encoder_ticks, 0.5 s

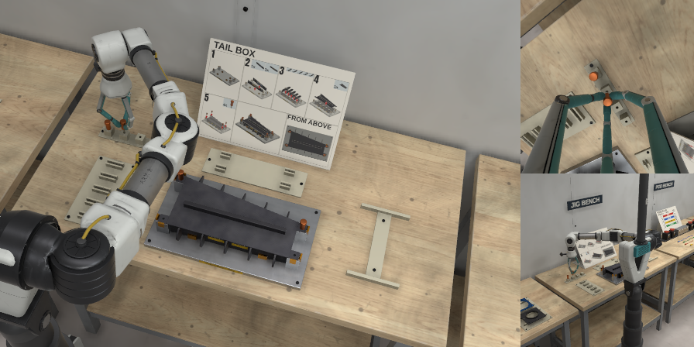R joints 78 8 -81 51 -105 87 -76, 642 37 70, 0 0 -100, 48 -88 0, 10, tips 0 -11 200, 10 6 201, -10 6 200. Torso joints 477. Base. Camera -379 -578 1446, 57 11 -81, 27 -96 6
2930,2140,1125,2629,859,3043,1182,10,0,-11,200,10,6,201,-10,6,200,477,0,0,2048

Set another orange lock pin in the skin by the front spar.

2980,2261,1147,2849,905,3129,1276,0,0,-5,198,2,1,198,-3,3,198,477,0,0,2048
